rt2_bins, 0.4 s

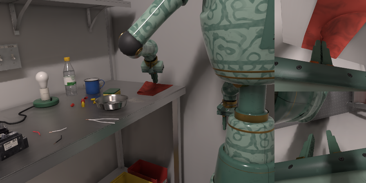R 211 -28 712, -1 0 -100, 71 71 -1, 30. L 398 307 961, 45 -23 -86, 49 87 3, 2. Camera -807 570 1212, 96 -13 -24, -15 -99 -7

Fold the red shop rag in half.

0 128 128 128 128 128 128 185 81 139 147 143 115 127 254
